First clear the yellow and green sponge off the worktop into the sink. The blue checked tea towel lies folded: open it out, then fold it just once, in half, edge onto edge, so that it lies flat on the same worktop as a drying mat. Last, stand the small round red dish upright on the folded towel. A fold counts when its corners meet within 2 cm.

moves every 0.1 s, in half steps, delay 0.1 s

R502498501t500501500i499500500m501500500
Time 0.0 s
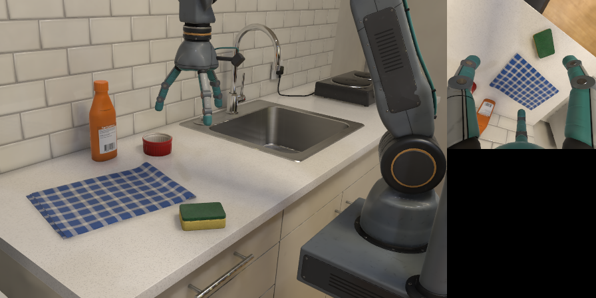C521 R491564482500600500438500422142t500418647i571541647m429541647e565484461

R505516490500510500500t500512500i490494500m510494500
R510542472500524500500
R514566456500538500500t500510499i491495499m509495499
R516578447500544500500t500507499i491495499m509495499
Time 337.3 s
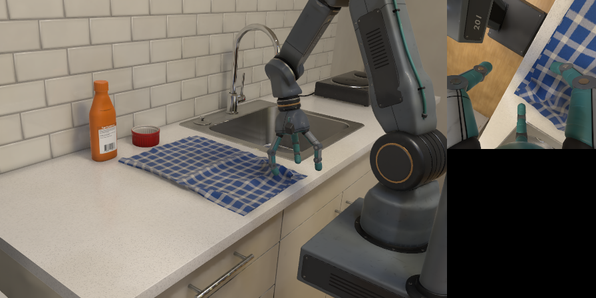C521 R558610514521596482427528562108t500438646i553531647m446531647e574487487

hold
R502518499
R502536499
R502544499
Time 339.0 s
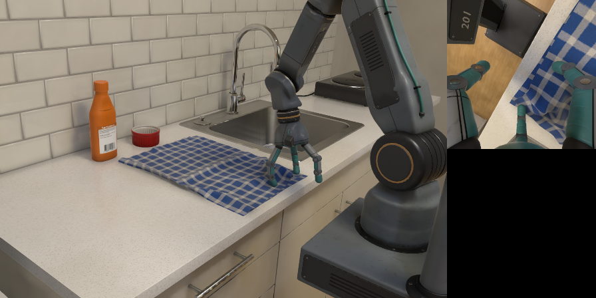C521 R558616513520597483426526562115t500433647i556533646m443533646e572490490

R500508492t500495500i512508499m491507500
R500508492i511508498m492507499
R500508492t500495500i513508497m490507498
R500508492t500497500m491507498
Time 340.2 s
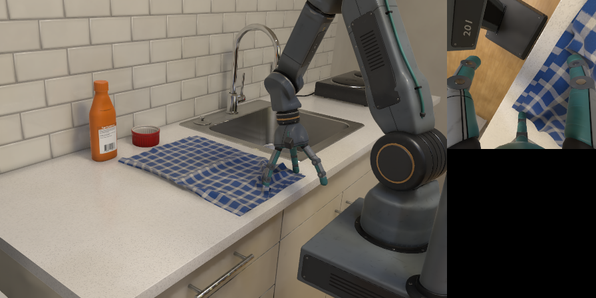C521 R557616510520597483426526562142t500419646i575545645m425546644e571489488

R499500498i501498500m500499501
R501494498i500498500m501498501
R501486498i499497500m502497501
R501474498i498497501m503497502
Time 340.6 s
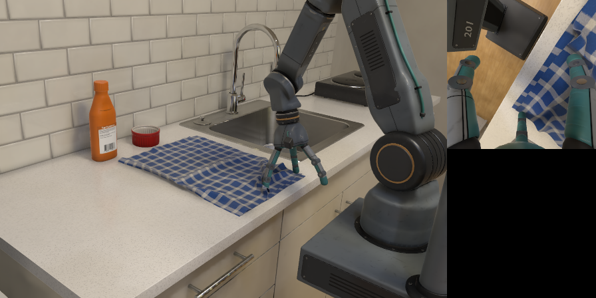C521 R557616509520596483427527562142t500418646i575543645m425544645e571489488

R500460500i497498501m503497501
R500446500
R500450500i498500501m502499500
R502468499
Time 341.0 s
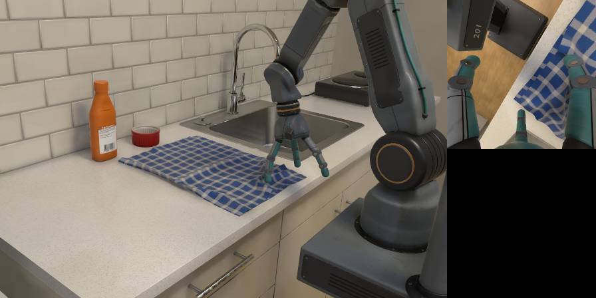C521 R557609509521596483426527562142t500418646i572541646m429541647e574486484

hold
hold
hold
R466494469500498500500t500511500i490494500m510494500
R431490437t500512500i489494500m511494500
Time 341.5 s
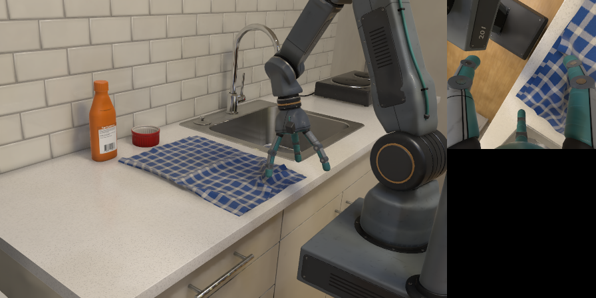C521 R557607509521596482427527562142t500419647i571541647m430541646e575485481

R405486412500496500500t500511500m510494500
R404490408498496501500t500507500i491495500m509495500
R421512425t500506500i497498500m504498500
R445534448t500505500i497498500m504498500
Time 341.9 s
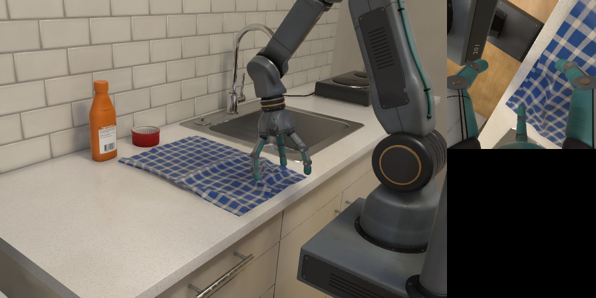C521 R544605497522596483425528561120t500432647i559534647m442534647e571485476

R471536471t500502500i501500500m500500499
R488522487t500501501i490494501m511494501
Rt500500499i497499500m501499500
Rt500507500i490495500m511494500
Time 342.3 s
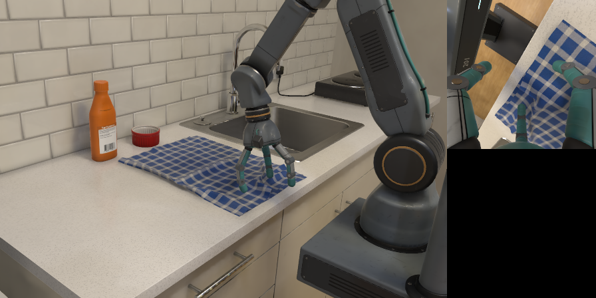C521 R537610490522596483425528560110t500436647i555532647m447531647e564487475

Rt500519499i480488498m520488498
Rt500499500i503501499m496502500
Rm489506500
hold
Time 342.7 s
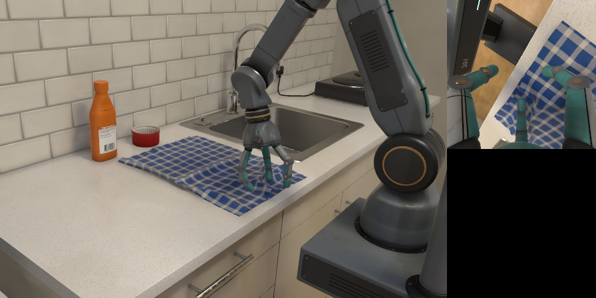C521 R537610490521596482425528560080t500448647i541523647m460523647e564487475

hold
hold
R501518502502498499500i501501500
R501536502
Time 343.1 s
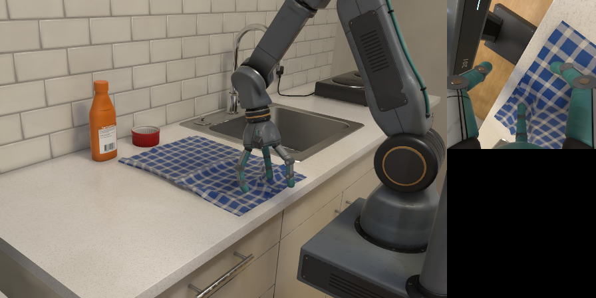C521 R537610490521596482425528560108t500437647i554531647m446531647e563487475

R502544499
R502536499
R502522499
hold
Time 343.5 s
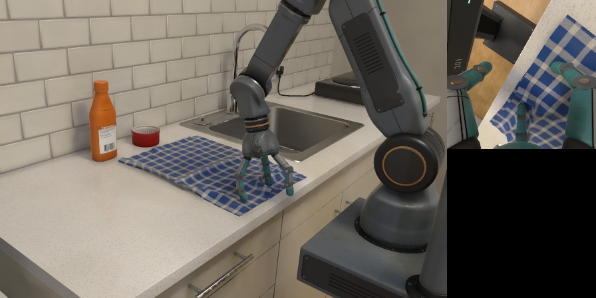C521 R537616490522596483425528559108t500437647i554531647m446531647e559490478

hold
hold
R501506498t500498500i502503501m497503501
R501506496t500495500i505505500m495505500
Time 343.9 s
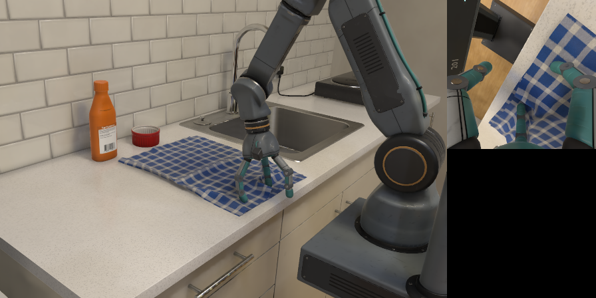C521 R537617491521596484424526560108t500437647i554530646m446530646e559490478

R500506494t500496500i506505500m494506500
R500506494t500496500i507506500m494506500
R500506494t500497500i509507500m493507500
R500506494t500497500i510507499m493507499
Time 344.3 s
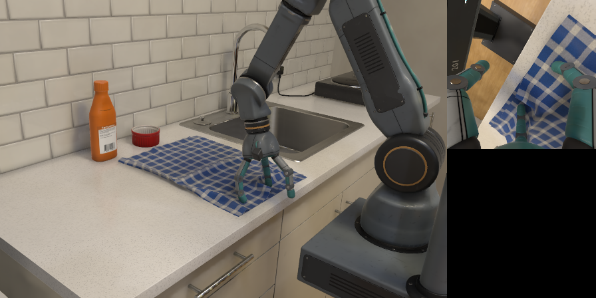C521 R536616490521597484424526560116t500432647i555532647m442532647e560490477

R500506492t500496500i513508499m491508499
R500508492t500496500i513508498m491508498
R500508492t500496500i514509497m491507498
R500508492t500495500i514508496m491506497
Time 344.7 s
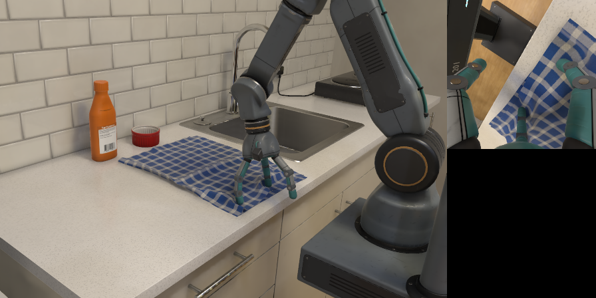C521 R536616488520597484424526560131t500427647i562537647m435539647e560489476

R500506492i513507496m493505498
R500506492t500496500i513507496m492504498
R500506492t500497500i510505496
R500504492t500496500i510504496m493503498
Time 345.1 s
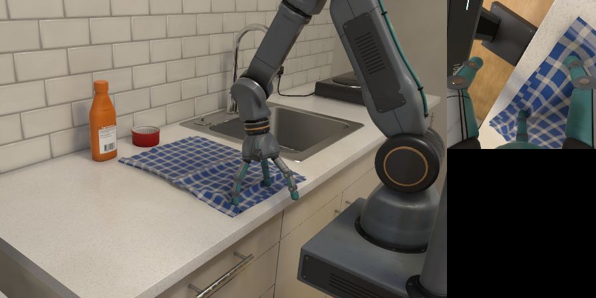C521 R536616487520597484424526560142t500421647i573544645m428543645e560489476

R500504492i507502497m495501499
R500502494i505501498
R501502496i500499501m500499501
R501500498i498498502m502498501
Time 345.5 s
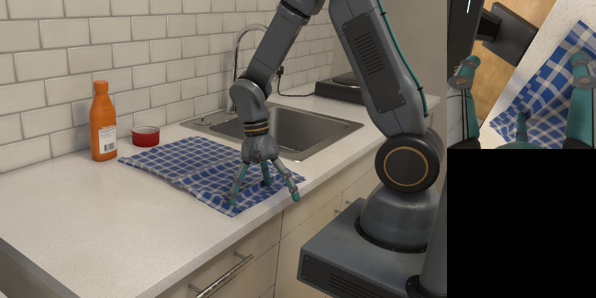C521 R536617486521596484424527560142t500418647i579546643m423545644e559489475

R502496499i496497502m503497501
R502490499i495496502m504497502
R502478499i494496502m504497502
R502466499i495497502
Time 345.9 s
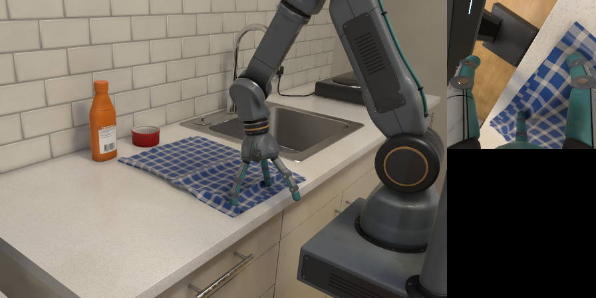C521 R536616486521596484424527560142t500418647i575543645m426542646e559489475

R502452499i497499501m502499501
R502446499
R502458499m501500500
hold
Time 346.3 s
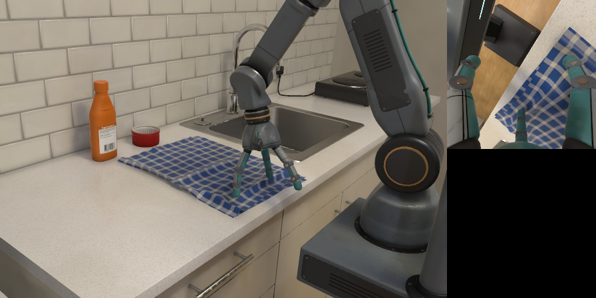C521 R536608486522596483425527560142t500419647i571541646m429541647e564486472

hold
R501498502
hold
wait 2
R482490539t500505500i495497500m505497500
